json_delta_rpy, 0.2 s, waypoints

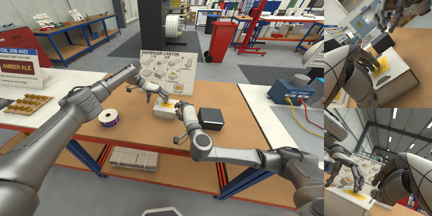R 578 -132 984, 79 21 -58, 60 -11 79, 8, tips 17 41 134, 25 65 135, 7 65 135, -11 47 61. L 714 -43 926, -10 -32 -94, 32 89 -34, 104, tips 6 31 123, 25 -100 135, 7 -97 134, -11 -102 132. Base. Camera 139 -9 1427, 72 -7 -69, -9 -100 0

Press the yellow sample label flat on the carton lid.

{"right": {"position": {"x": -0.4, "y": 0.2, "z": 0.1}, "thumb": {"thumb_x": 1.0, "thumb_y": 0.0, "thumb_z": 0.1}, "index": {"index_x": 0.0, "index_y": 0.1, "index_z": 0.0}, "middle": {"middle_x": 0.0, "middle_y": 0.5, "middle_z": 0.7}, "ring": {"ring_x": 0.0, "ring_y": -0.4, "ring_z": 0.5}}, "left": {"position": {"x": 3.9, "y": 12.9, "z": -0.5}, "rotation": {"roll": 0.2, "pitch": -0.1, "yaw": -0.1}, "thumb": {"thumb_x": -0.1, "thumb_y": 0.9, "thumb_z": -0.5}, "index": {"index_x": 0.1, "index_y": 0.0, "index_z": 0.0}, "middle": {"middle_x": 0.0, "middle_y": -3.0, "middle_z": 1.0}, "ring": {"ring_x": 0.0, "ring_y": -0.2, "ring_z": 0.0}}, "base": {"forward": 0.0, "left": 0.1, "turn_left": 0.0}}
